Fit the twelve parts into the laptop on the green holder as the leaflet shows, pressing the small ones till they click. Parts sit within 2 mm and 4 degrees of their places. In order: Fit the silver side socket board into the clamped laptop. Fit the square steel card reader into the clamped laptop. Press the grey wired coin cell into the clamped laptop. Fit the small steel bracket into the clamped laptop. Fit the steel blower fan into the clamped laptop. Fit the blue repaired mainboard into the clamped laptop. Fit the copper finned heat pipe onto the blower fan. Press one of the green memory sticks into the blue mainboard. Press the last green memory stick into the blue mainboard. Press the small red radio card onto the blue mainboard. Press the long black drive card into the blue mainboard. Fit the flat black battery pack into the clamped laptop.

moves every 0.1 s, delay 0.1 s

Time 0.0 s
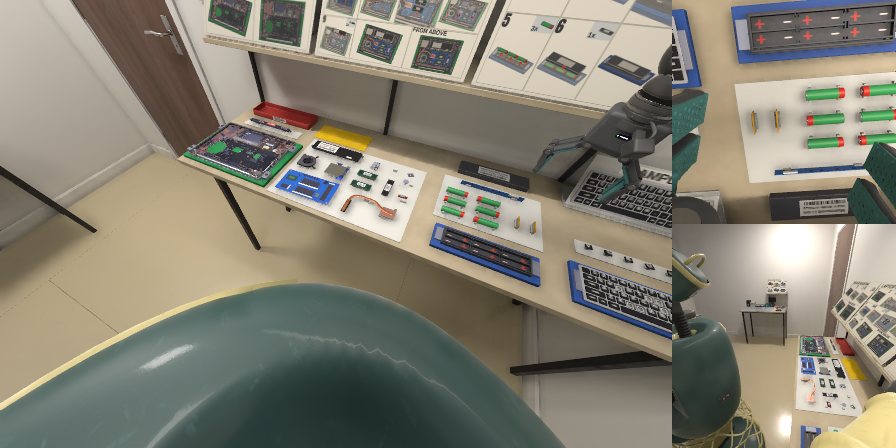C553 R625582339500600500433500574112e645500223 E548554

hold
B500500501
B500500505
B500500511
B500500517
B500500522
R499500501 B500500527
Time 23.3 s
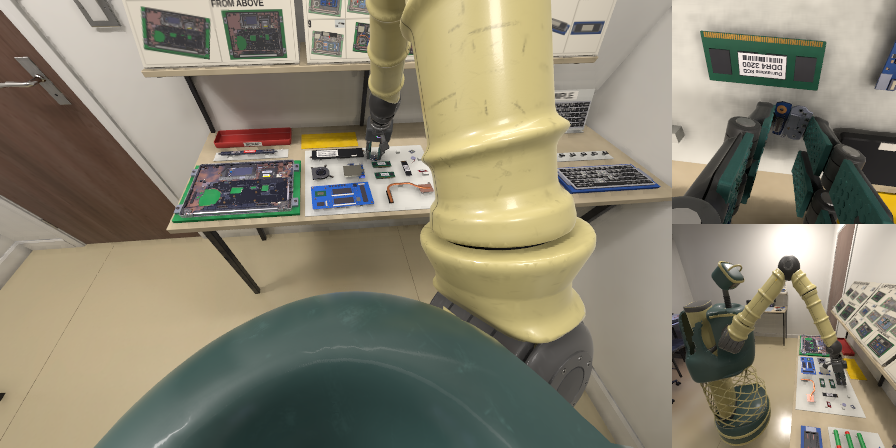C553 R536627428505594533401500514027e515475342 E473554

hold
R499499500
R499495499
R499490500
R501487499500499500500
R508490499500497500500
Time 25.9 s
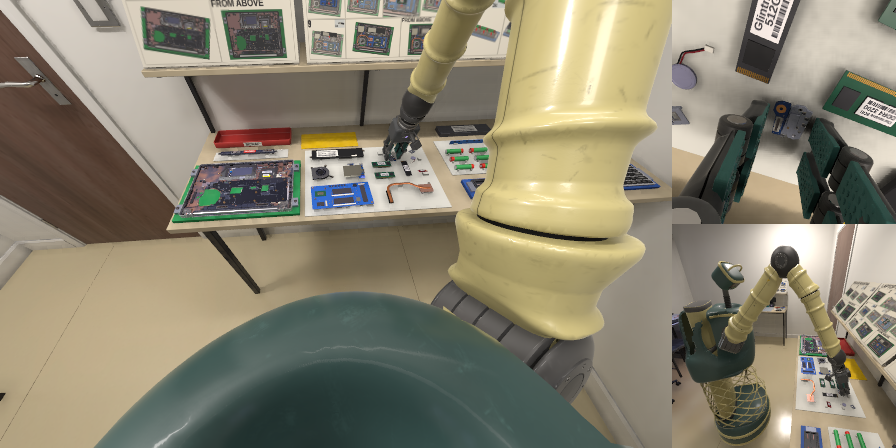C553 R552627428493594532402499483035e551472344 E473554

hold
R500495500
R499489500
R499489499499497499500
R500493499498493498514
R500497500497489496500e488500500
R501498501497487494500
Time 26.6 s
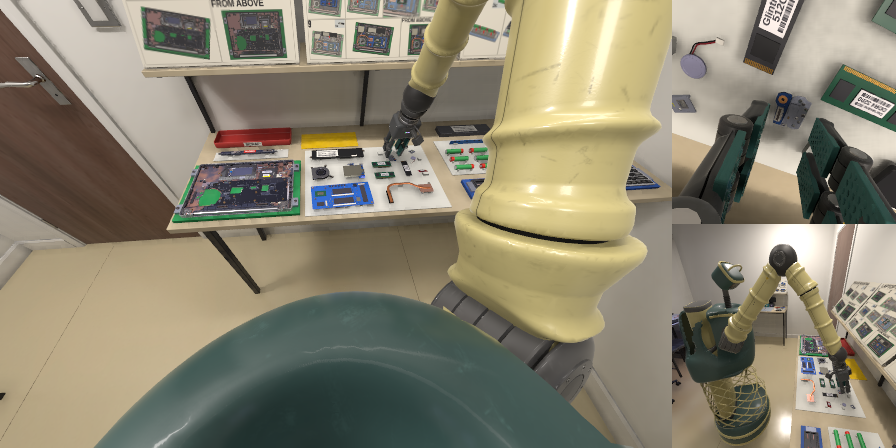C553 R553624428493595530402500478037e549470342 E473554

R500497501496485493500
R500497500495484493500
R500498499495483493500
R500498500496483493500
R500498500496483493500
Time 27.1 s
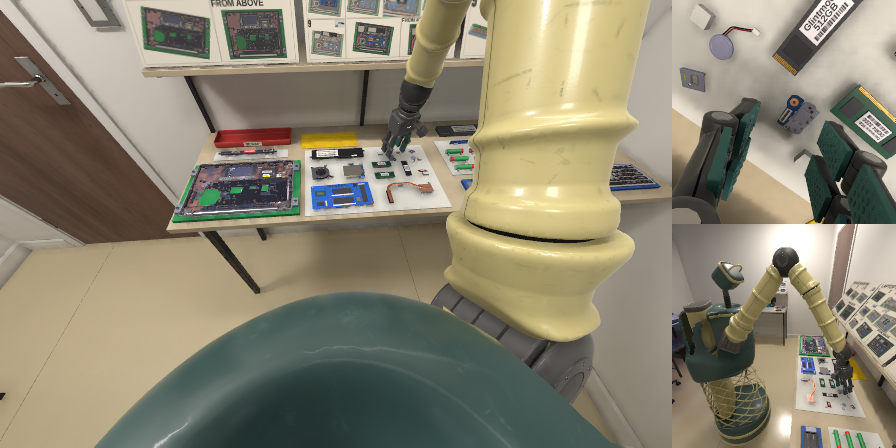C553 R553623427497598521413508451049e541471343 E473554

R500498499495483493500
R501499500495483493500
R501499500496483493500
R500499499496484493500
R500498499496484493500
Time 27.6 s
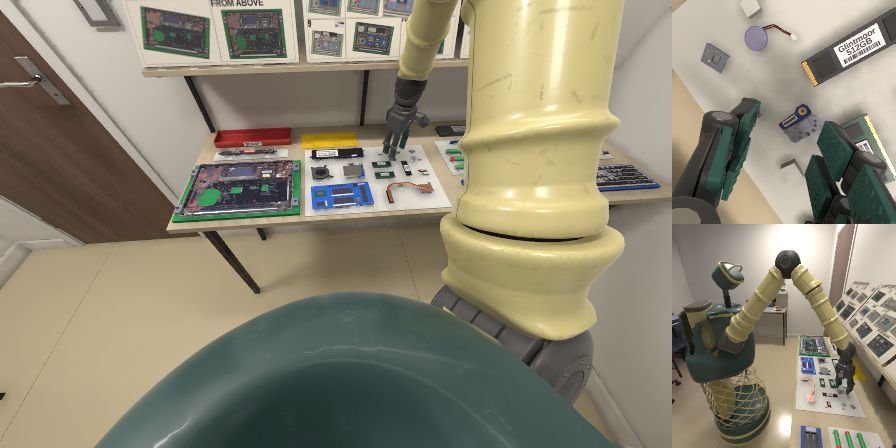C554 R553622427504599513435513425049e535472344 E473554

R501499499495483493500e485504502
R501499499495483493500
R501500499495483492500
R500499499496483493500
R500499499496484493500
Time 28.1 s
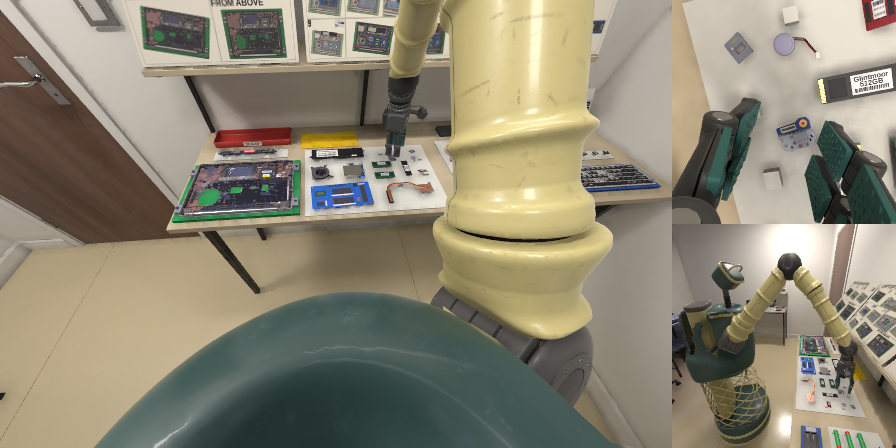C553 R554622427514599508463512408049e528474345 E473554

R501499499496484493500
R500500499495483493500
R500500499495483493500
R501500499496484493500
R500500499496484493500
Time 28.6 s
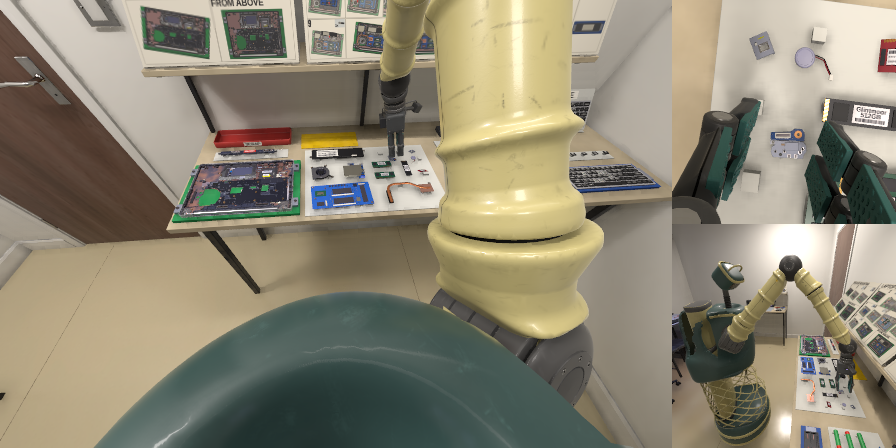C553 R554622427525597505495507400049e524475345 E473554

R500500498497486494500
R500500499498490495500
R501500499498493497500
R501500499499496498500
hold
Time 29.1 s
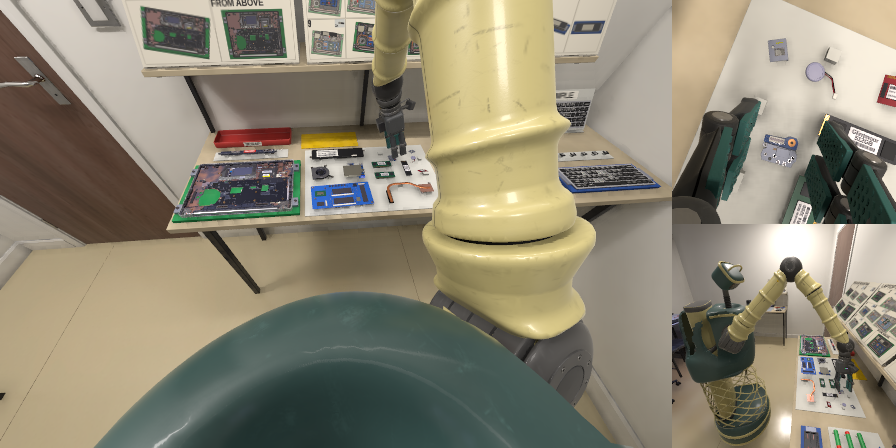C553 R555622426533594507518500402049e519476345 E473554

hold
hold
R500504499499499500497
R501509499499498500507
R501511500500499500500
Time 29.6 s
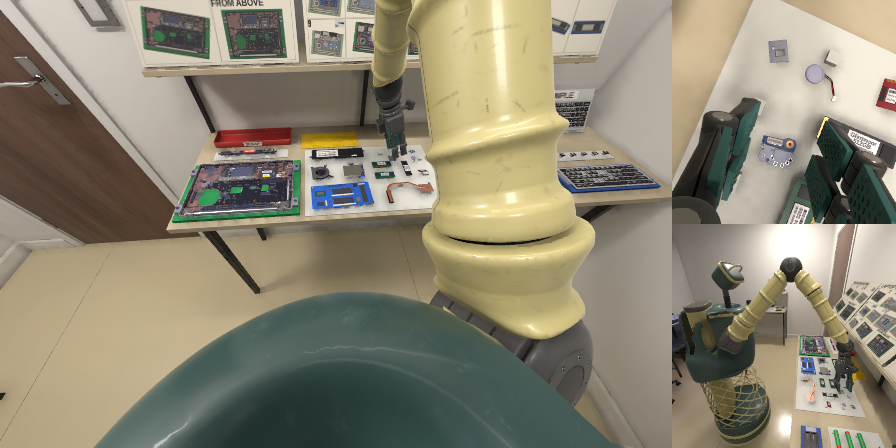C553 R555622426533594507520500402049e519477346 E473554

R501509500
R501507499
R501505499
R501504500
hold
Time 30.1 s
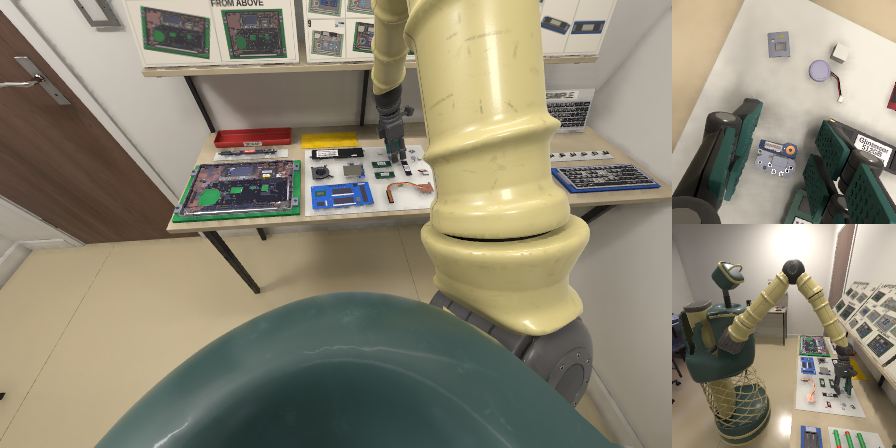C553 R555627426533594507521500402046e519479348 E473554

R500501500
hold
hold
R501501500
R501500499
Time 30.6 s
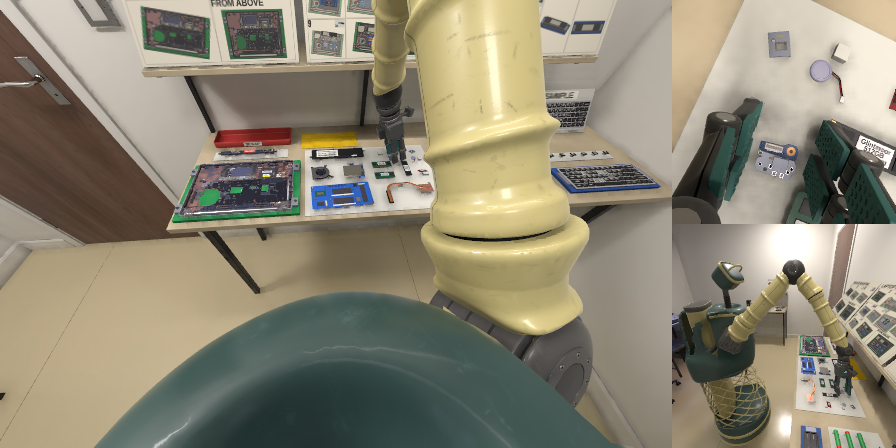C553 R556627426533594507521500402046e519479349 E473554

hold
R501500500
hold
hold
hold
R500500499500500500478
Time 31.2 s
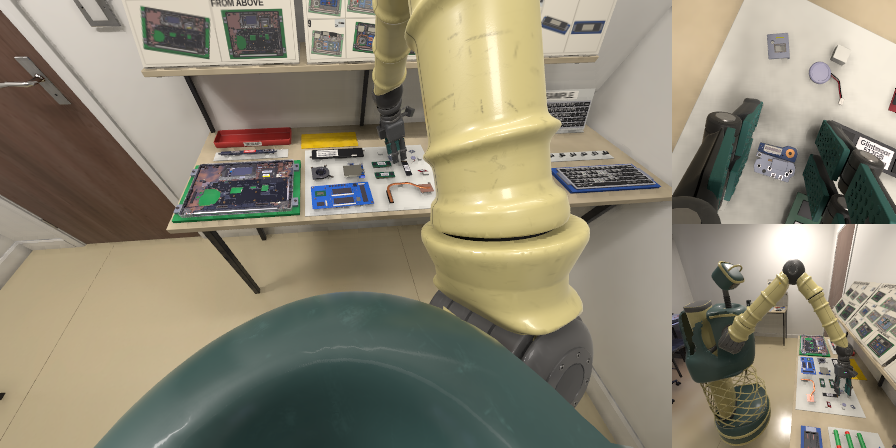C553 R556627426533594507521500402046e519479348 E473554

hold
hold
hold
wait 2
R500498500
R500496501
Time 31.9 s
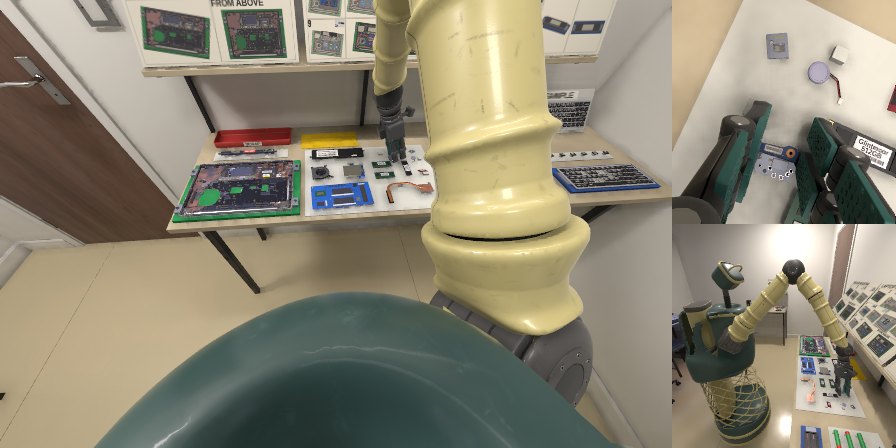C553 R556627426533594507521500402033e519479348 E473554

R500492501
R498490500
R490488498
R480487495
R469489492500501500500e477494486
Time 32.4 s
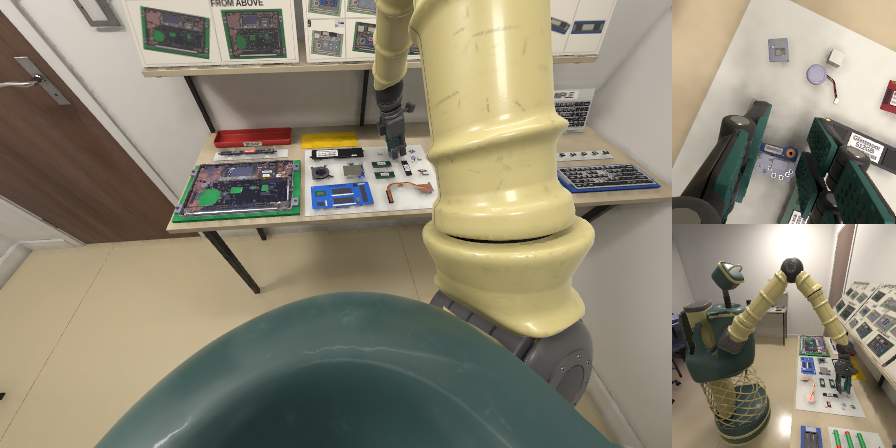C553 R554623426533594507521500402033e519477346 E473554

R459491491
R452492490500501500500
R449493489
R448493488500501501500
R448494488500502501500
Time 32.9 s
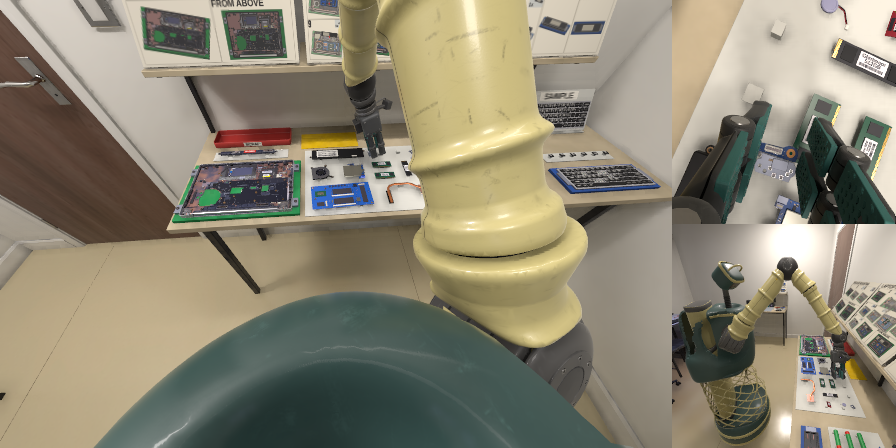C553 R532619421533594507520500402033e504475337 E473554

R449495488
R449496488e471503482
R448497489500501500500
R448497488500502500500
R448498487e485502488
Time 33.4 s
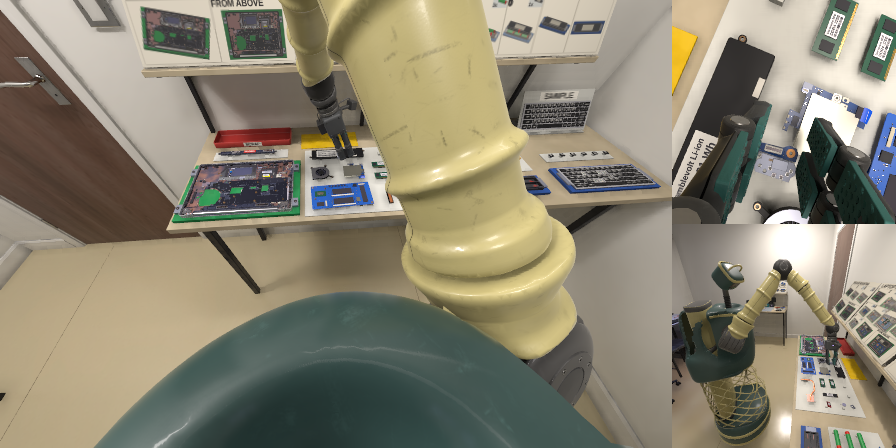C553 R504616415533594507517501402033e488476327 E473554

R449498487499501501500e495499493
R449498487e502498499
R448497488500501501500e506497503
R447498487e505500505
R447499486500501501500e499503503
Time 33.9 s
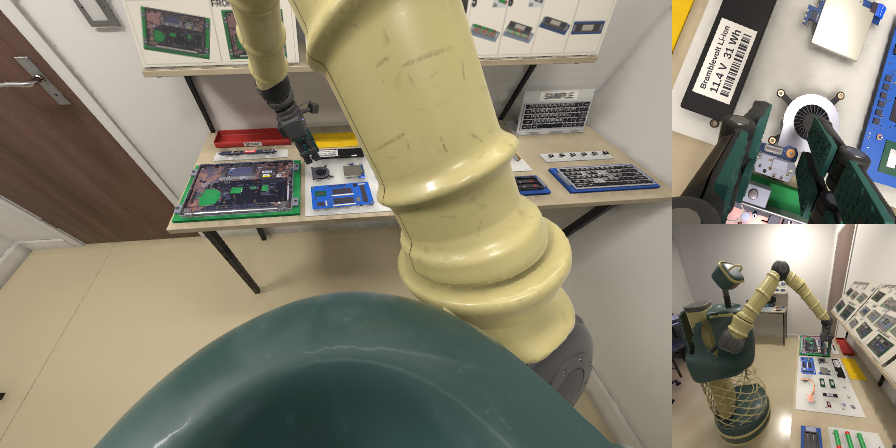C553 R476615408533594506515501401033e484476323 E473554

R449500486500502501500e496506504
R449500487e496507507
R449501489500501501500e498509511
R449501490500501501500e493512510
R449502490e492514511
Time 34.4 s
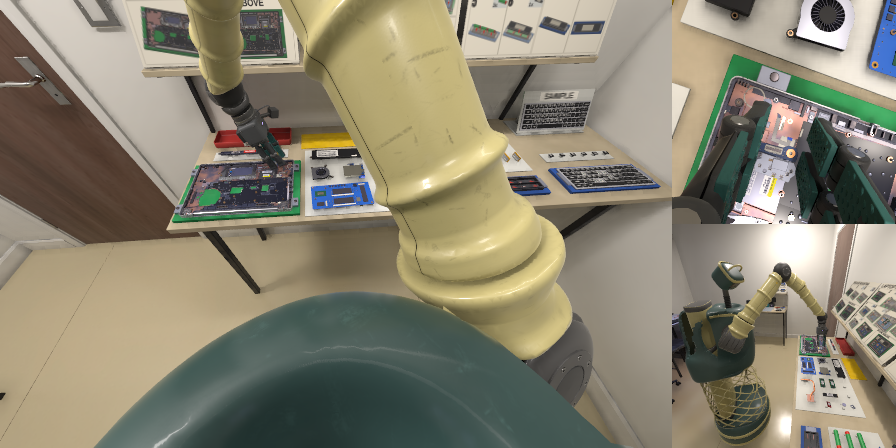C553 R448615401533594506513501401033e482479326 E473554

R449502489500501501500e489515510
R449501488500501501500e490517512
R448501486500501501500e492519515
R448502487500501501500e488522513
R448503488500501501500e485524512
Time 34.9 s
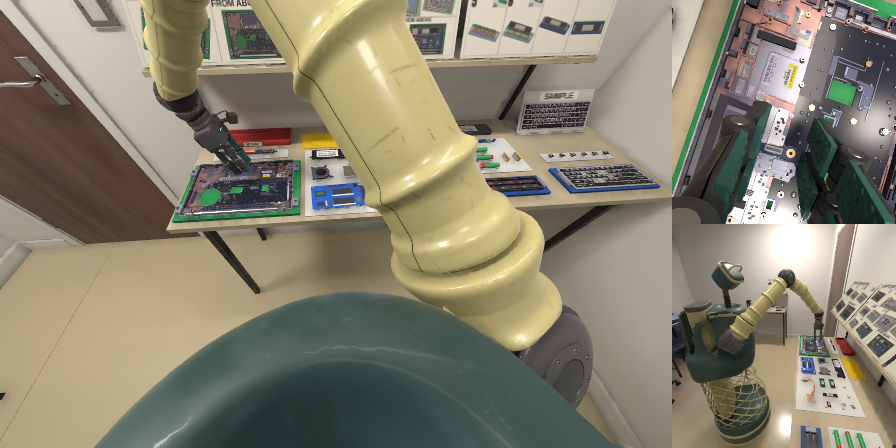C553 R420615394532594505511501401033e476488332 E473554

R449504488500501500500e484527513
R452505488500501500500e486529516
R459506491500501501500e486526511
R468506493e488522507
R478505495e494517507
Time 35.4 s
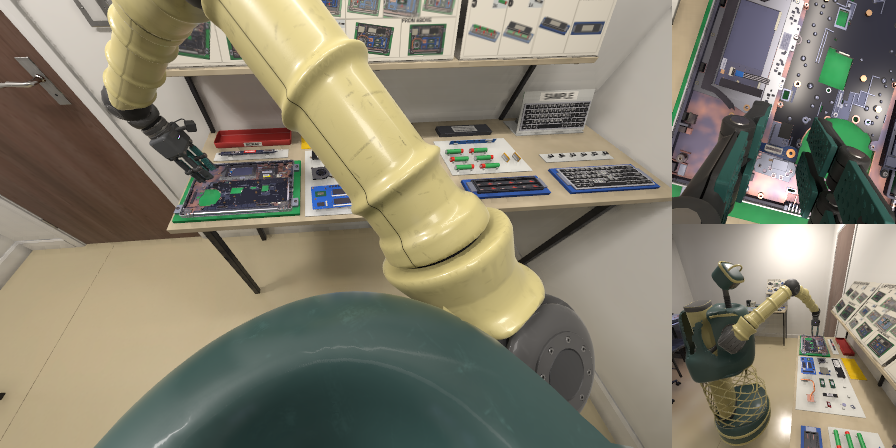C554 R394618388533594504509501400033e468503338 E473554

R488505497e498512507
R495503499e500506505
R498502498
hold
hold
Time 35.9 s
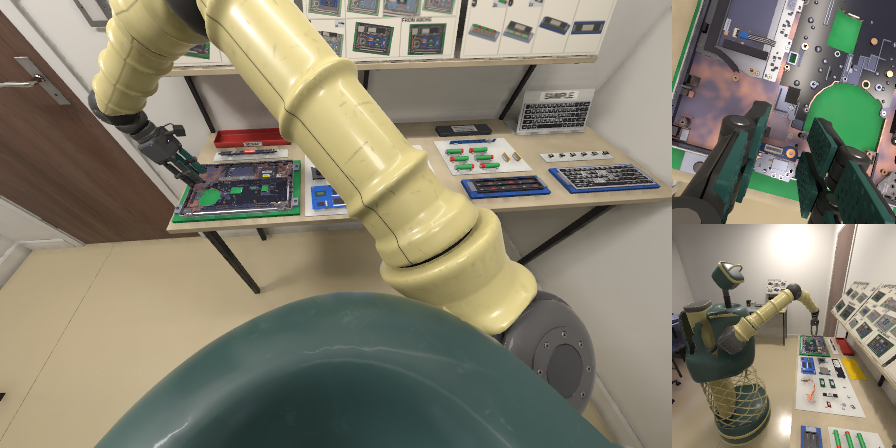C553 R387619387532595504509501400033e466508341 E473554

R502504501500501500500
R503509501
R502510501
R501508501
R500505500
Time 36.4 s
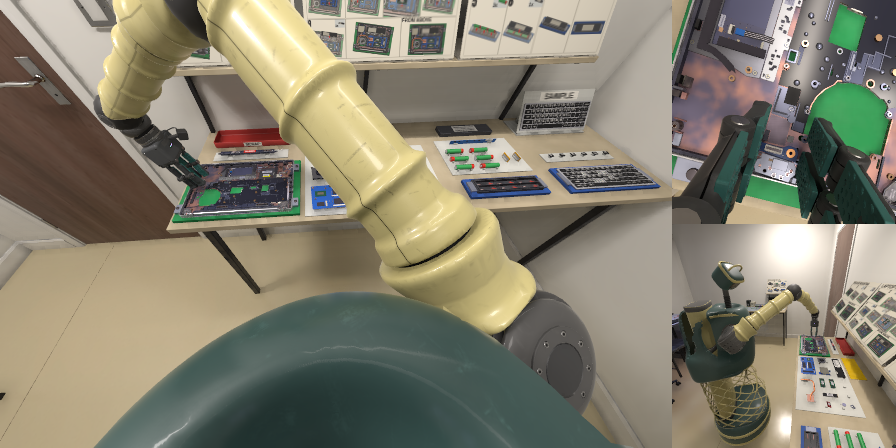C553 R388622387532595504508501400033e465510342 E473554

R500503500
hold
hold
hold
R500500499501500499500
R500499499501499498500
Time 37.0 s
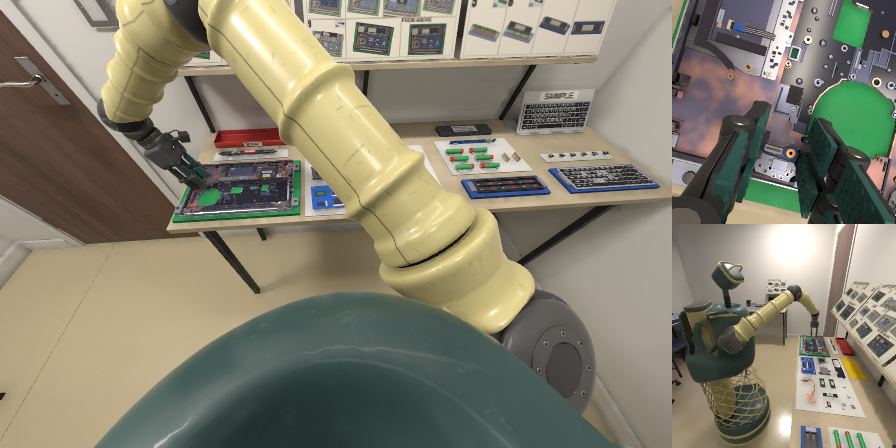C553 R388624387532595504508501400033e465510342 E473554

hold
hold
hold
R500500500500500500515
R500500500500500500507
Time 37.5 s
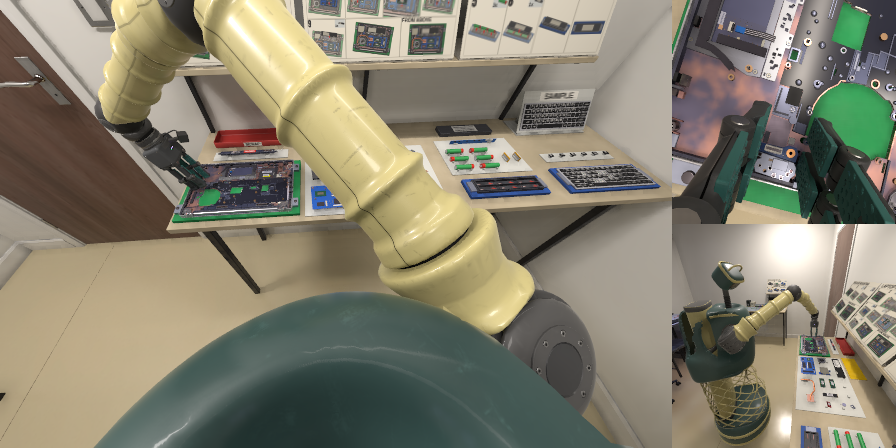C553 R388624387533594505509502400033e464511341 E473554

hold
hold
R500498499
R500496499
R500495500
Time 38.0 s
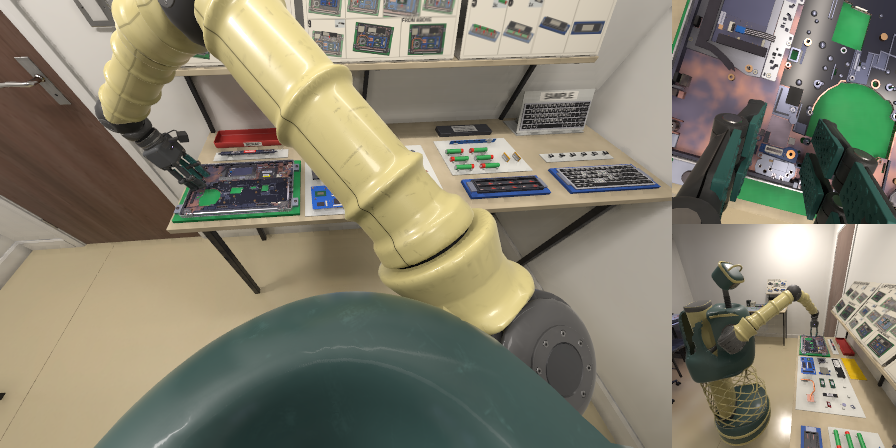C553 R388624387533594505509502400040e464510341 E473554

hold
hold
hold
R501500499500500500468
R502499499500500500460
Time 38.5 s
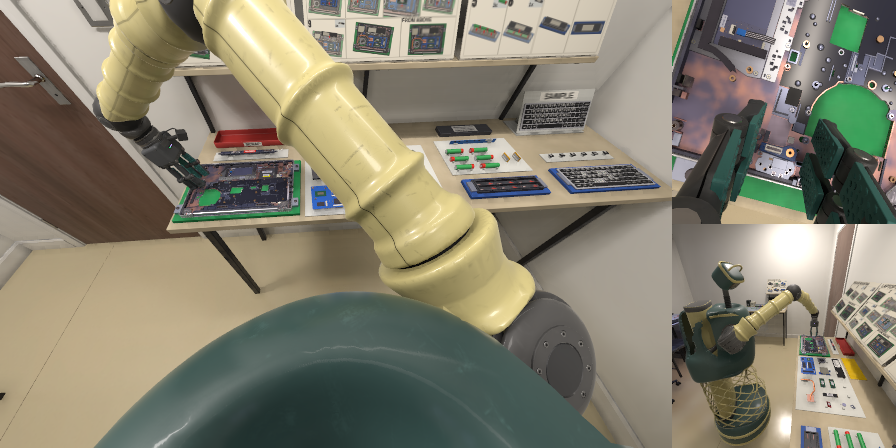C553 R388623387533594505509502400040e464510341 E473554

hold
hold
hold
R500501500
R500502500
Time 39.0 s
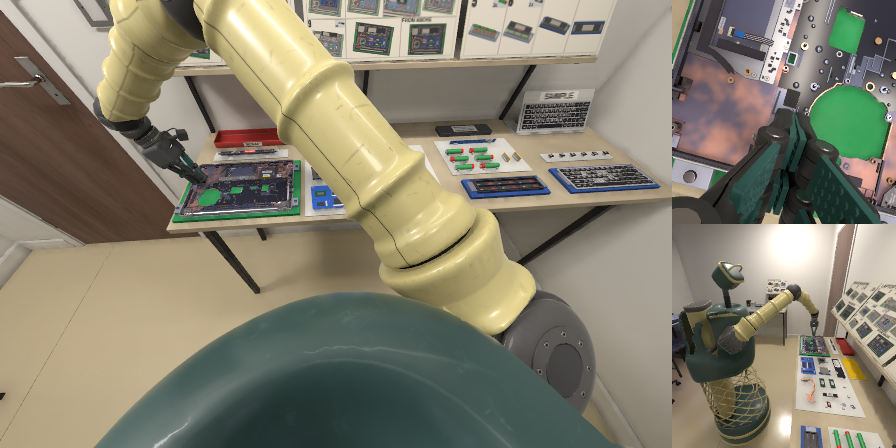C553 R388623387533594505509502400000e465509341 E473554

R500504500
R500504500
R501503500
hold
hold
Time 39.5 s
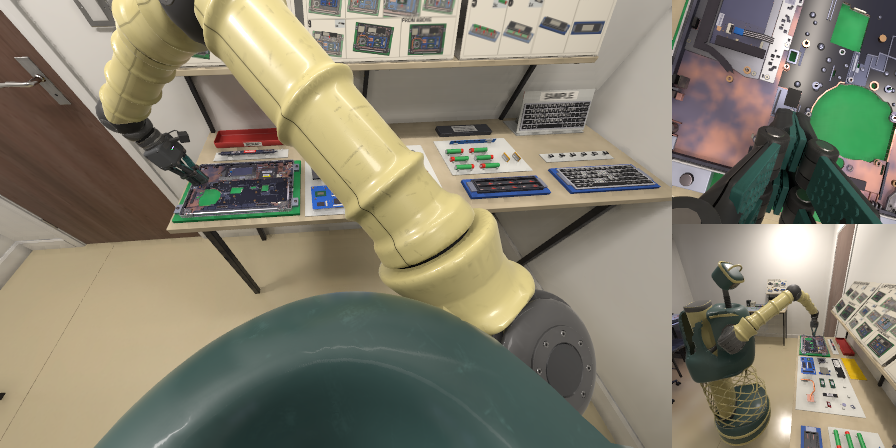C553 R388624387533594505509502400000e464510341 E473554

hold
R500497500
R502494500
R510490501
R520489502500500501540
R532490505500500502540
